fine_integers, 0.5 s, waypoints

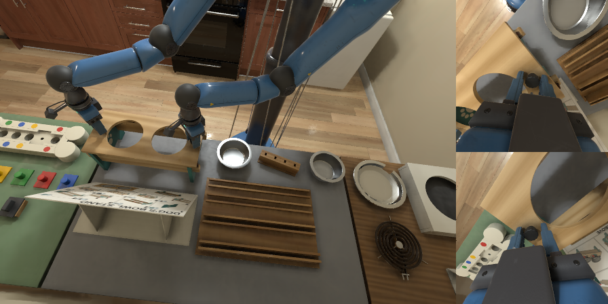R 593 -508 171, 0 0 -100, 28 96 0, 36. L 477 -166 170, 0 0 -100, 51 86 0, 34. Base. Camera 843 95 833, -49 -16 -86, -43 90 8
59305,-50835,17067,4444,31076,34,3623,47685,-16635,17041,8218,30317,66,3446,0,0,0

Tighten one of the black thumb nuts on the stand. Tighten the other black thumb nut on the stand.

59399,-50977,17135,1354,31359,8,3625,47596,-16653,16893,5123,31007,70,3622,21,-14,-2
